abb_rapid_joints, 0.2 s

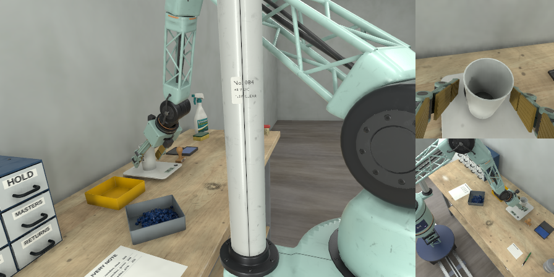R joints -53 51 106 151 23 15, 565 826 963, 25 65 -72, 93 -36 0, 106. Torso joints 219. Camera -354 115 1352, 88 39 -27, 39 -92 -7
MoveAbsJ [-53.4,50.9,106.4,151.1,23.1,15.5], vmax, fine, tool0;
g_MoveTo 106.2;
Set_torso [219.4];

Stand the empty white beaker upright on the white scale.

MoveAbsJ [-53.3,50.3,107.1,151.0,23.2,15.5], vmax, fine, tool0;
